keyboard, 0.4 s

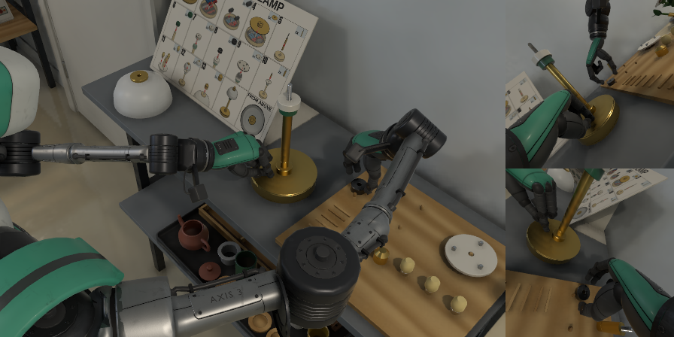R 219 735 714, 1 100 0, -35 0 94, 43, tips 15 18 125, 24 76 125, 6 76 125, -10 40 66, -22 39 60. L 29 749 730, 47 86 20, -79 51 -33, 0, tips 9 -54 119, 16 -58 127, 6 -44 70, -10 -42 61, -21 -40 56. Base. Camera 770, 1 71 71, 100 -1 0

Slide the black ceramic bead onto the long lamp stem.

R> d1 f15 w1 x14 thumb 0 2 0 index 0 -4 0 middle 0 -3 0
